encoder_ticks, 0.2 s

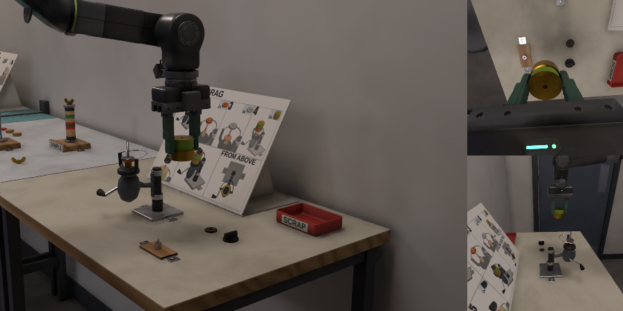R joints -11 48 51 0 81 -97, 696 58 206, 1 0 -100, 95 31 1, 48. Torso joints 488. Camera 364 -1087 469, 35 91 -23, 93 -36 1
1922,2589,2632,2046,2965,942,48,488

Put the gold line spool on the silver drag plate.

1877,2557,2623,2047,3009,986,42,488
